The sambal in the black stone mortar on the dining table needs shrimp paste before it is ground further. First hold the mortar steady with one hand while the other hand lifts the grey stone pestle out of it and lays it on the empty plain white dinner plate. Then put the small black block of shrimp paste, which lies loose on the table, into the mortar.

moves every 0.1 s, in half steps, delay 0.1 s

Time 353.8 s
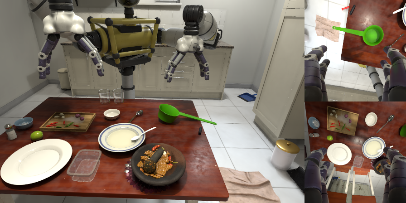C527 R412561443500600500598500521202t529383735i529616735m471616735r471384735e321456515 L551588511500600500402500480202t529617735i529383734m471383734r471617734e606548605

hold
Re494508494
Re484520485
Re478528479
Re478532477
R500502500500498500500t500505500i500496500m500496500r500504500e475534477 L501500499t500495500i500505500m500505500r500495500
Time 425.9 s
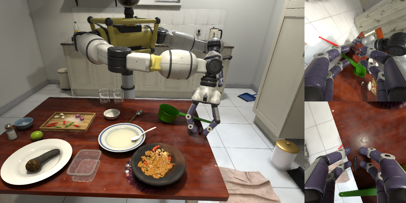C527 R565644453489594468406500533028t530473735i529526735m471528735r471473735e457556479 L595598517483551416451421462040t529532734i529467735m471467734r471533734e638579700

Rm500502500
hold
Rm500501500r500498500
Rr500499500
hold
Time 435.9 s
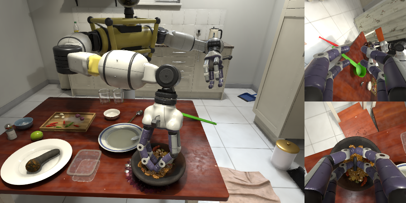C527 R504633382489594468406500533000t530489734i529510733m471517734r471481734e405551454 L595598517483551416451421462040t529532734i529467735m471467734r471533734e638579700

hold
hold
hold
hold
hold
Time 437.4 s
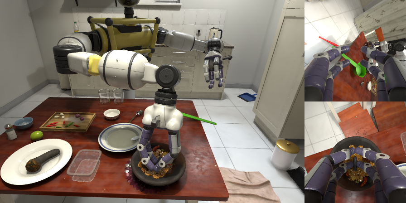C527 R504633382489594468406500533000t530489734i529510733m471517734r471481734e405551454 L595598517483551416451421462040t529532734i529467735m471467734r471533734e638579700

hold
hold
hold
hold
hold
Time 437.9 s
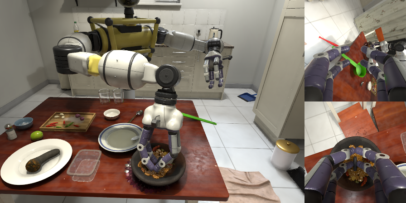C527 R504633382489594468406500533000t530489734i529510733m471517734r471481734e405551454 L595598517483551416451421462040t529532734i529467735m471467734r471533734e638579700

hold
hold
hold
hold
hold
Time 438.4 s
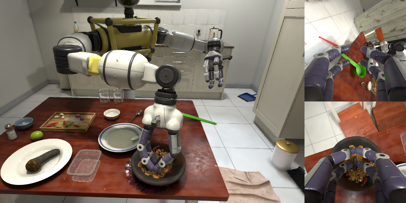C527 R504633382489594468406500533000t530489734i529510733m471517734r471481734e405551454 L595598517483551416451421462040t529532734i529467735m471467734r471533734e638579700

hold
hold
hold
hold
hold
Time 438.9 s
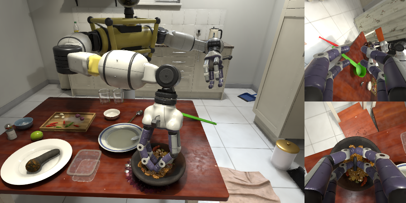C527 R504633382489594468406500533000t530489734i529510733m471517734r471481734e405551454 L595598517483551416451421462040t529532734i529467735m471467734r471533734e638579700

hold
hold
hold
hold
hold
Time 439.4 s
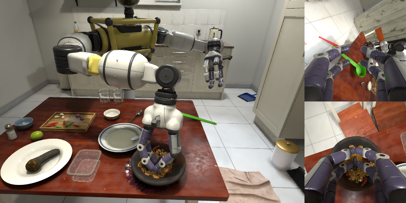C527 R504633382489594468406500533000t530489734i529510733m471517734r471481734e405551454 L595598517483551416451421462040t529532734i529467735m471467734r471533734e638579700

hold
hold
hold
hold
hold
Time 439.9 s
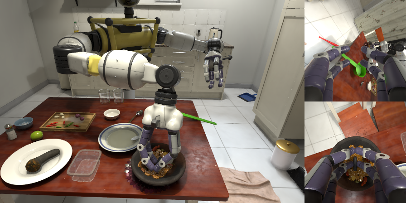C527 R504633382489594468406500533000t530489734i529510733m471517734r471481734e405551454 L595598517483551416451421462040t529532734i529467735m471467734r471533734e638579700

hold
hold
hold
hold
hold
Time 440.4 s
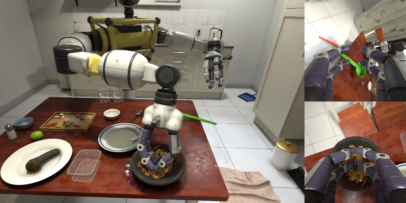C527 R504633382489594468406500533000t530489734i529510733m471517734r471481734e405551454 L595598517483551416451421462040t529532734i529467735m471467734r471533734e638579700

hold
hold
hold
hold
hold
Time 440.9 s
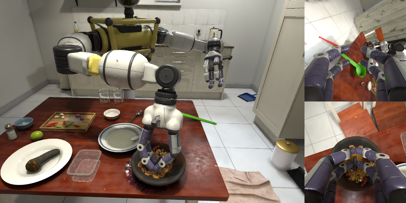C527 R504633382489594468406500533000t530489734i529510733m471517734r471481734e405551454 L595598517483551416451421462040t529532734i529467735m471467734r471533734e638579700

hold
hold
hold
hold
hold
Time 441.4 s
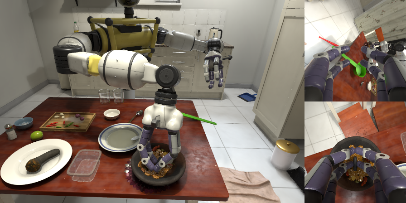C527 R504633382489594468406500533000t530489734i529510733m471517734r471481734e405551454 L595598517483551416451421462040t529532734i529467735m471467734r471533734e638579700

hold
hold
hold
hold
hold
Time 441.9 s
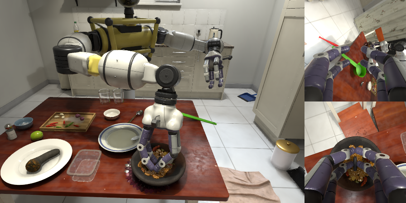C527 R504633382489594468406500533000t530489734i529510733m471517734r471481734e405551454 L595598517483551416451421462040t529532734i529467735m471467734r471533734e638579700

hold
hold
hold
hold
hold
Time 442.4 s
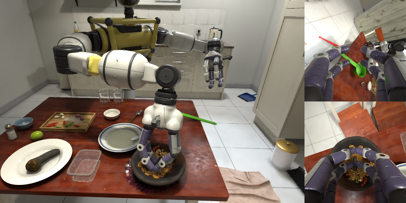C527 R504633382489594468406500533000t530489734i529510733m471517734r471481734e405551454 L595598517483551416451421462040t529532734i529467735m471467734r471533734e638579700

hold
Rt500505497i500491496m500488495r500513495
Rt500497499i500501498m500497497r500504497
Rt500486501i500513501m500507500r500494500
Rt500483502i500519502m500511501r500490501
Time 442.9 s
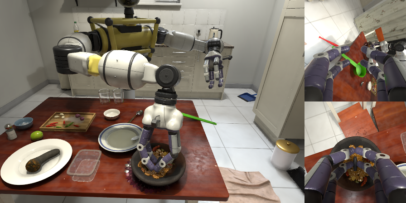C527 R504633382489594468406500533000t530487733i529511732m471518734r471481734e405551454 L595598517483551416451421462040t529532734i529467735m471467734r471533734e638579700

Rt500487501m500512501r500489501
Rm500507500r500494500
Rm500502500r500498500
hold
R500492503
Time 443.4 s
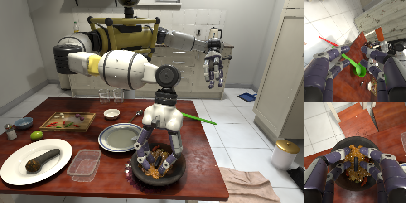C527 R504633382489594468406500533032t530471734i529529735m471529734r471471734e405551454 L595598517483551416451421462040t529532734i529467735m471467734r471533734e638579700

R497476506
R495456509
R492442512
R488436522
R480434533
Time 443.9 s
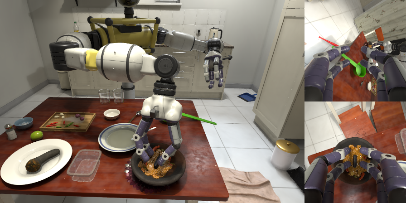C527 R503624384489594467406501533032t530471734i529529735m471529735r471471735e402547454 L595598517483551416451421462040t529532734i529467735m471467734r471533734e638579700

R470432546
R461440559
R456452563
R456466563e452476498
R461474562e459480500
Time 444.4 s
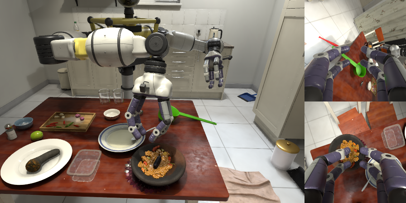C527 R494608399490593466405502533032t530471734i529529735m471529735r471471735e389540452 L595598517483551416451421462040t529532734i529467735m471467734r471533734e638579700

R465478558
R467480552
R469484545
R478488535
R488494519
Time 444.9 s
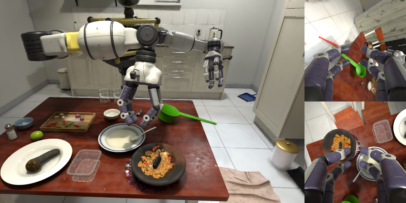C527 R485602412490593466405502533032t530471734i529529735m471529735r471471735e377537452 L595598517483551416451421462040t529532734i529467735m471467734r471533734e638580700

hold
hold
R501502499
hold
hold
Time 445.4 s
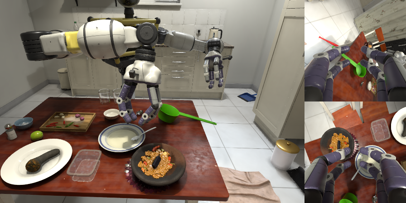C527 R484602414489594468406500533032t530471734i529529735m471529735r471471735e377536452 L595598517483551416451421462040t529532734i529467735m471467734r471533734e638580700

hold
hold
hold
hold
hold
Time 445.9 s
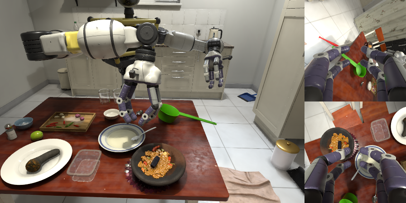C527 R484602414489594468406500533032t530471734i529529735m471529735r471471735e377536452 L595598517483551416451421462040t529532734i529467735m471467734r471533734e638580700

hold
hold
hold
hold
hold
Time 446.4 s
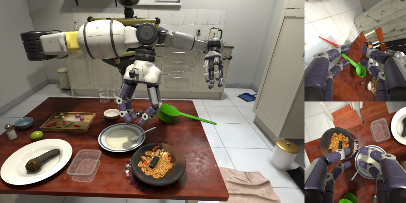C527 R484602414489594468406500533032t530471734i529529735m471529735r471471735e377536452 L595598517483551416451421462040t529532734i529467735m471467734r471533734e638580700

hold
hold
hold
hold
hold
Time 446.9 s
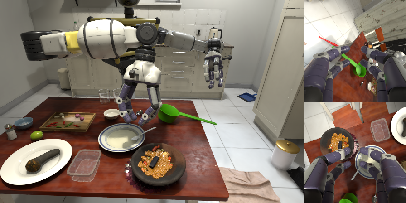C527 R484602414489594468406500533032t530471734i529529735m471529735r471471735e377536452 L595598517483551416451421462040t529532734i529467735m471467734r471533734e638580700

hold
hold
hold
hold
hold
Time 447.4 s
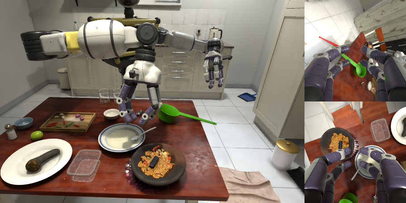C527 R484602414489594468406500533032t530471734i529529735m471529735r471471735e377536452 L595598517483551416451421462040t529532734i529467735m471467734r471533734e638580700

hold
hold
hold
hold
hold
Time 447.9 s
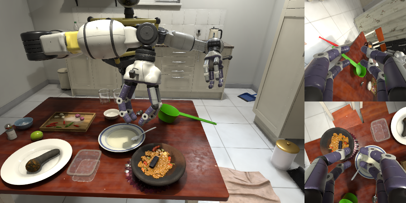C527 R484602414489594468406500533032t530471734i529529735m471529735r471471735e377536452 L595598517483551416451421462040t529532734i529467735m471467734r471533734e638580700

hold
hold
hold
hold
hold
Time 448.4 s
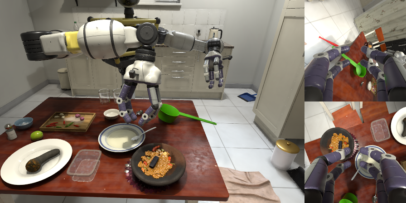C527 R484602414489594468406500533032t530471734i529529735m471529735r471471735e377536452 L595598517483551416451421462040t529532734i529467735m471467734r471533734e638580700

hold
hold
hold
hold
hold
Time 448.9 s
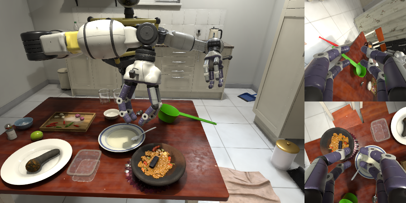C527 R484602414489594468406500533032t530471734i529529735m471529735r471471735e377536452 L595598517483551416451421462040t529532734i529467735m471467734r471533734e638580700

hold
hold
hold
hold
hold
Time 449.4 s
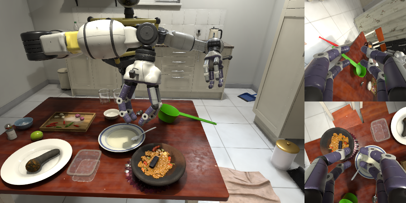C527 R484602414489594468406500533032t530471734i529529735m471529735r471471735e377536452 L595598517483551416451421462040t529532734i529467735m471467734r471533734e638580700

hold
hold
hold
hold
hold
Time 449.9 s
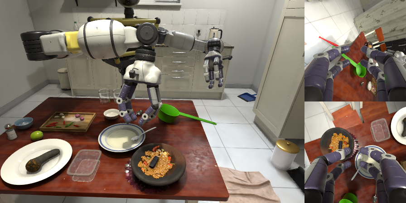C527 R484602414489594468406500533032t530471734i529529735m471529735r471471735e377536452 L595598517483551416451421462040t529532734i529467735m471467734r471533734e638580700

hold
hold
hold
hold
hold
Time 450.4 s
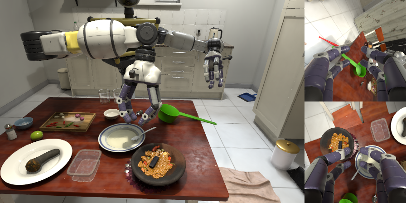C527 R484602414489594468406500533032t530471734i529529735m471529735r471471735e377536452 L595598517483551416451421462040t529532734i529467735m471467734r471533734e638580700

done
